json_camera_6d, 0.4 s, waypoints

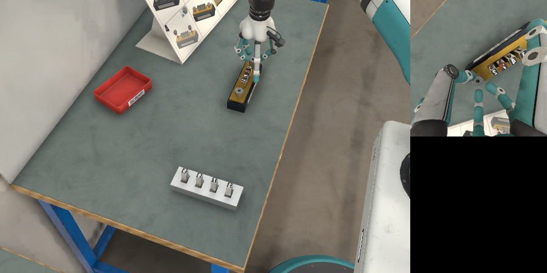R 152 -249 1257, 0 61 79, -94 -28 21, 29, tips 0 -21 143, 110 -36 131, 13 18 143, -14 19 144, -110 -36 131. Base. Camera 1783, 0 -61 -80
{"arm": {"position": [0.152, -0.249, 1.257], "rotation": [-0.349, 0.739, -0.577, -0.937, -0.277, 0.212], "gripper": 0.029, "thumb": [0.000, -0.021, 0.143], "index": [0.110, -0.036, 0.131], "middle": [0.013, 0.018, 0.143], "ring": [-0.014, 0.019, 0.144], "little": [-0.110, -0.036, 0.131]}, "base": [0.000, 0.000, 0.000]}

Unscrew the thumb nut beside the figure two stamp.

{"arm": {"position": [0.151, -0.242, 1.268], "rotation": [-0.349, 0.743, -0.571, -0.937, -0.278, 0.211], "gripper": 0.042, "thumb": [0.000, -0.029, 0.147], "index": [0.113, -0.037, 0.129], "middle": [0.018, 0.023, 0.147], "ring": [-0.017, 0.024, 0.147], "little": [-0.113, -0.037, 0.129]}, "base": [0.000, 0.000, 0.001]}
